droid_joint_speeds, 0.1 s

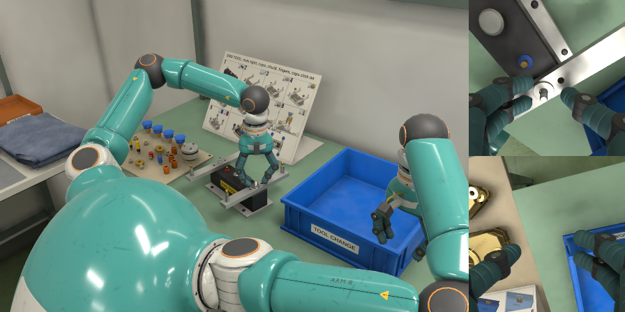R joints 109 111 -54 118 118 -106 -42, 368 -380 183, 0 0 -100, 15 99 0, 51, tips 0 -34 145, 12 34 147, -12 34 147. L joints 137 56 -93 107 -66 80 31, 453 63 91, -1 -1 -100, 71 -71 0, 26, tips 0 22 145, 12 -21 147, -12 -22 147. Torso joints 380. Camera -286 -602 774, 60 61 -52, 69 -72 -4

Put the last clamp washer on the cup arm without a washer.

[0.00, 0.00, 0.00, 0.00, 0.00, 0.00, 0.00, 0.60, 0.000, 0.000, 0.000, 0.000, 0.000, 0.000, 0.000, 0.000, 0.000, 0.00, 0.00, 0.00, 0.00, 0.00, 0.00, 0.00, 0.77, 0.000, 0.000, 0.000, 0.000, 0.000, 0.000, 0.000, 0.000, 0.000, 0.000]
